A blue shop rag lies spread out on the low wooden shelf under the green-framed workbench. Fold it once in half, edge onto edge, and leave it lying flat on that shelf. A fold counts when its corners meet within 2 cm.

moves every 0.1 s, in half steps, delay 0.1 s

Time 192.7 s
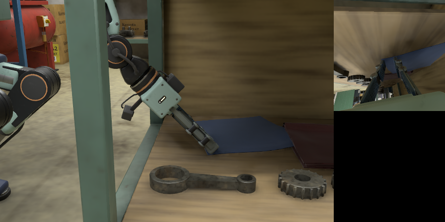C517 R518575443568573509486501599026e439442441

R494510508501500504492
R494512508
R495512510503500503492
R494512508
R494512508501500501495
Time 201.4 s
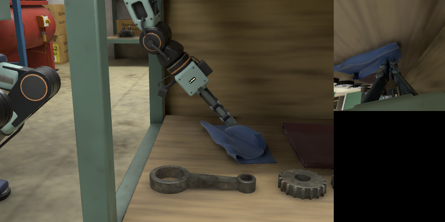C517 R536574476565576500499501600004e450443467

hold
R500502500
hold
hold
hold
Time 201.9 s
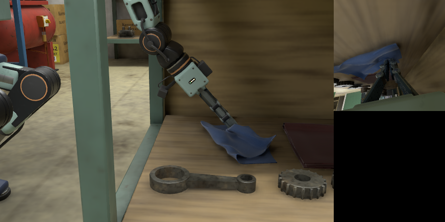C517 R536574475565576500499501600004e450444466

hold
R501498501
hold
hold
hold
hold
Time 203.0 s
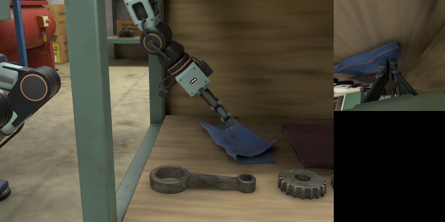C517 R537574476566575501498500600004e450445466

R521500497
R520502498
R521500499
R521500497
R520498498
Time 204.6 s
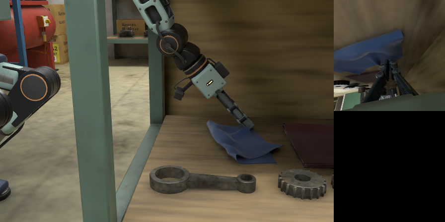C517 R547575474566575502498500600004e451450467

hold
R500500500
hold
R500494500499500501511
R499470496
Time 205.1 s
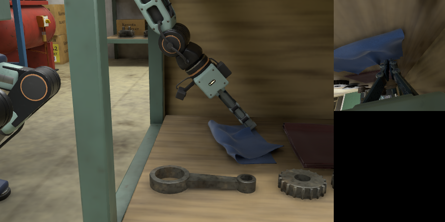C517 R548574474566575501498500600004e451450468

R499448490500500500529
R499452482500492497500
R501472475500482497527
R504482461502478496500
R508484446502478496532
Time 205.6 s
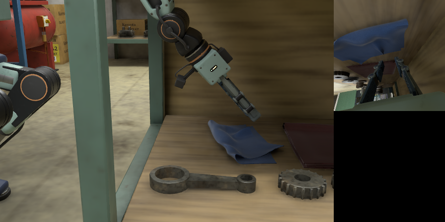C517 R548564468567574508488501599051e446444455

R511488432502478496500
R514492421502478496525
R519496409502478496500
R517500407502480496500
R509504434502488496500
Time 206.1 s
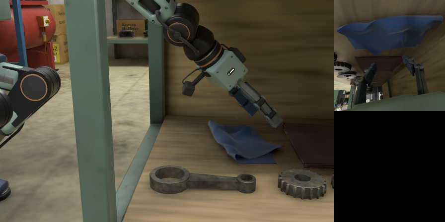C517 R552562446566572522468501595089e432463430

R502502479
R501500499501500499500
hold
hold
hold
hold
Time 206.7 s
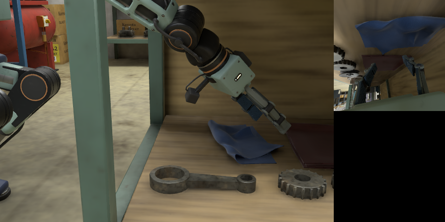C517 R552562443567571523466500594089e430467428

hold
R500502503
hold
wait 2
R510506499501500499460
R520512498500500497460
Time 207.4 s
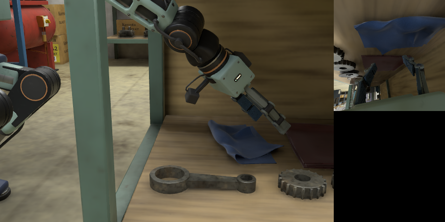C517 R553563443567570524466500594089e430468429

R521520497500500497460
R519520496502500496460
R511524498502500496460
R506526500501500499460
R501528499501500499460
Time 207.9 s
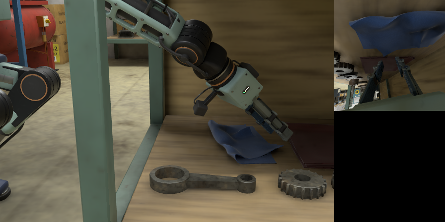C517 R557569443568569525466500594028e432479434

R499530499500500500471
R500524500
R501514501499500499500
R500510500
R500506497
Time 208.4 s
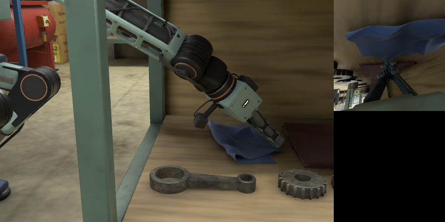C517 R557574443569568525466500594000e432485437

hold
hold
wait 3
R500500497
hold
hold
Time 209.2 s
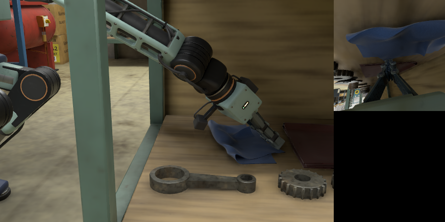C517 R557575442569568525466500594000e432485438

hold
hold
R500504500
R500506500
R499508501
R499508499500502500500
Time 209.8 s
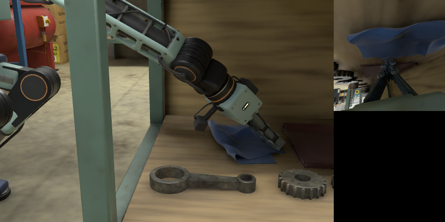C517 R557575442569568525466500594000e432486438

R497508494501508501500
R495506486500518503500
R491506478500526503500
R490504474500530503500
R490504474500532503500
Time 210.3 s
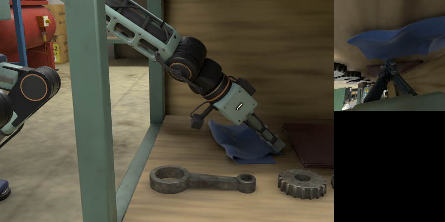C517 R555575438572569513483499599000e433478435

R491504473500532503500
R490504471498532504500
R491504473498532504500
R492504474498528504500
R494504479498522504500
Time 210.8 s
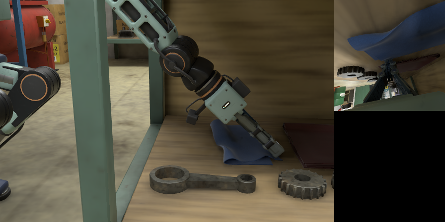C517 R553575431571570492511499599000e442464444

R496502487500514503500
hold
hold
hold
R500482503499510501510
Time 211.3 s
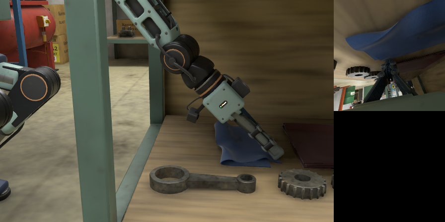C517 R552575430570571488517499599000e444462448

R499466501499518501514
R497466497497526500500
R492484491499532501518
R488492487500534500500
R482494481499534499516
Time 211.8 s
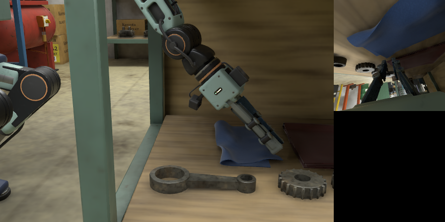C517 R550570428564571472540500591026e451454468

R481500482497536500500
R489502488499536501500
R500512497499528499500
R504522504499520499500
R500520506
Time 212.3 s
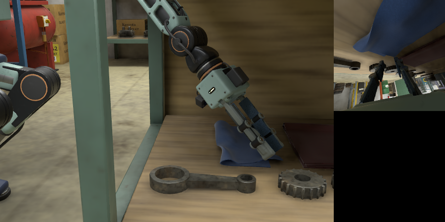C517 R548573425554571455564500577035e452468493

hold
hold
hold
R500502500
hold
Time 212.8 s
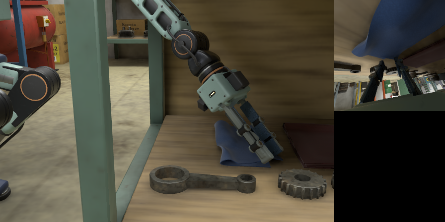C517 R548574426554571454565500576035e451470496

R501502504
R505504512
R507508510
R503510503
R501510501
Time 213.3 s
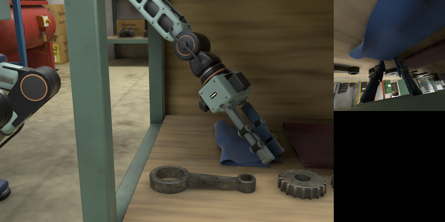C517 R549575427554571454565500576035e451474497

R500510500
R499512501
R497514500
R497514500500500500493
R494512497
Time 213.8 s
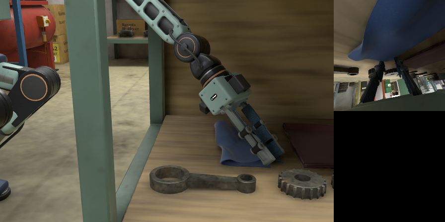C517 R549575428554570454564501576033e450476498

R492512494501500501490
R492510491
R492510494501500501494
R492510494
R492510494503502503494
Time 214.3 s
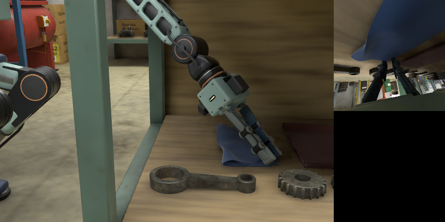C517 R548576426555570454564501577017e451474496

R490510493
R493510496501500501500
hold
hold
R497482497501500501504
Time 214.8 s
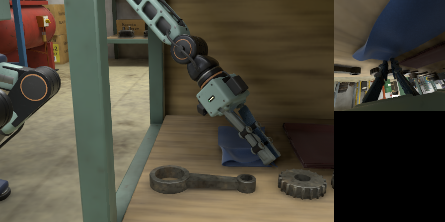C517 R548576426554570454564500576012e451473496

R493462496501500501523
R494452497501490501500
R491462503501480504532
R492462512503474503500
R491466525503470503537
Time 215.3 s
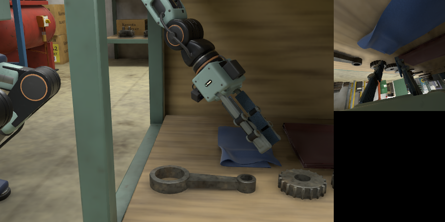C517 R545566427558572461555501584052e453450481

R490468534503470503500
R487474539503470503534
R483484546504470504500
R481490547504470504500
R489496532503482500500
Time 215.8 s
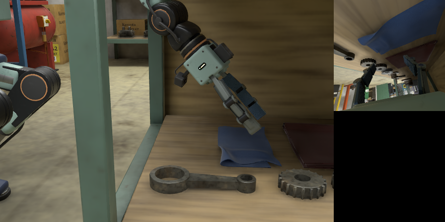C517 R542559438565574480529501596100e447435463

R497500508503494500500
hold
hold
R499502501500500500500
hold
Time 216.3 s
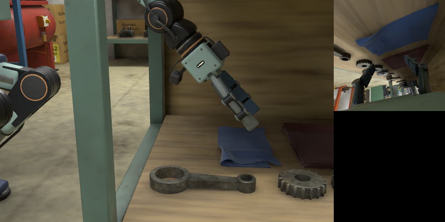C517 R541559439565574482526500596100e447435460

R503504489500498500460
R507508469500494500460
R509516456500492500460
R511524459499492499460
R510530469499492499460
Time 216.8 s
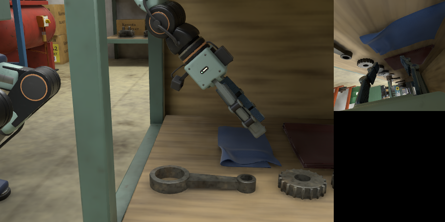C517 R543562432566574485522500598060e444441451

R506534480501492499460
R503538489501494499461
R502542496
R500536500
R500526500
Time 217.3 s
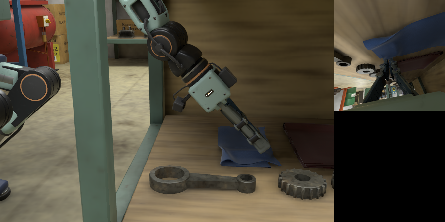C517 R544573429567573488517500598005e443453445

R500514500
R500508500
hold
hold
hold
R494500500
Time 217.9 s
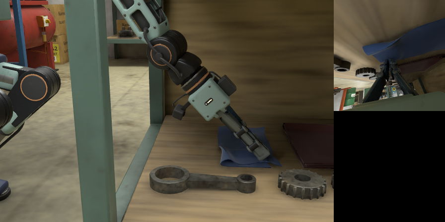C517 R544575429567573488517500598005e443455445

R487500501
R484500501
R486500500
R486500500
R486500500
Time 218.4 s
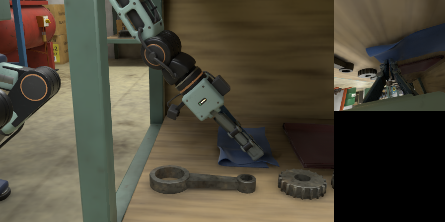C517 R540574429567573488517500598005e442452444

R486500502
R487500501
hold
hold
hold
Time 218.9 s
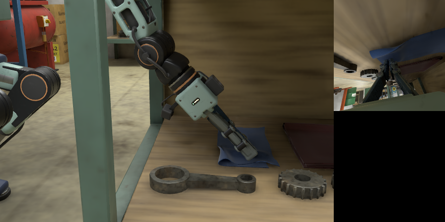C517 R538574429567573488517500598005e441451443

R490496498501500513500
R480492494503500527500
R476490492505500531500
R476494492505500531500
R476496495503500527500
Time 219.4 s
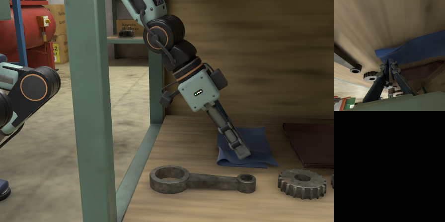C517 R533573428550586491517500599005e443445447

R475496496502502520500
R472496499501502513500
R473494500
R474496502
R474496502
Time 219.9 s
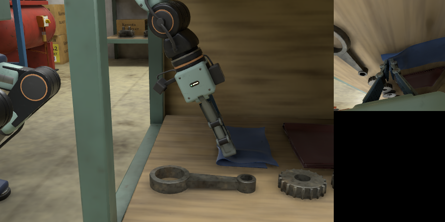C517 R526572428541591492518500598005e443441449

R477496499
R477500499
R486500500
R494500500
hold
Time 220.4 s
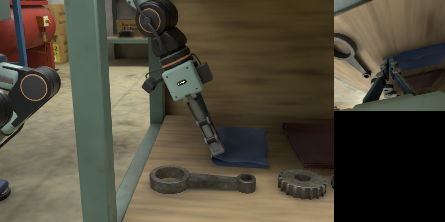C517 R521571428541591492518500598005e442437448

R500500500
R500500500
R494504500
R490510501501498499500
R490510501
R492510500
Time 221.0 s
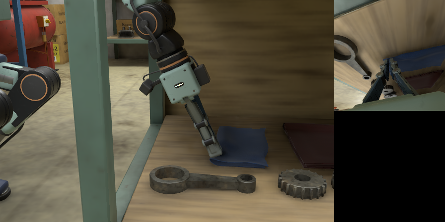C517 R520573428542591493517500599005e441438446

R496508501
R500508500
hold
R500500500
hold
hold
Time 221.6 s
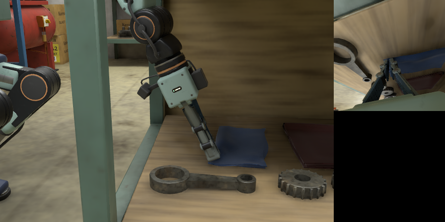C517 R519574428542591493517500599005e441439446

R494474508500500500518
R488448517500498497539
R483442529497496494500
R474456543499494496540
R471462551500492494539
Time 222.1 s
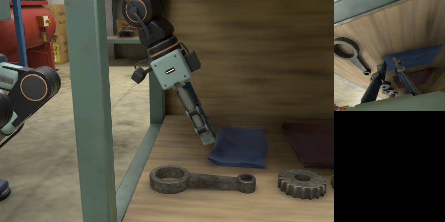C517 R515563435545589493514500599037e439426448

R471468549500492494540
R468474551500492494529
R469480548500492494500
R479490528
R493498510
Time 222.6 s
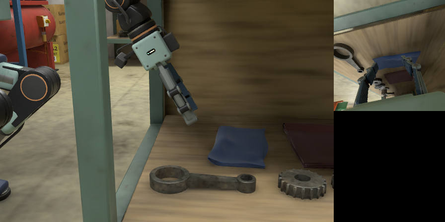C517 R508557447550586496508500600080e436417451

hold
hold
R470486506500498503503
R439472513500498503506
R429466517500500503500
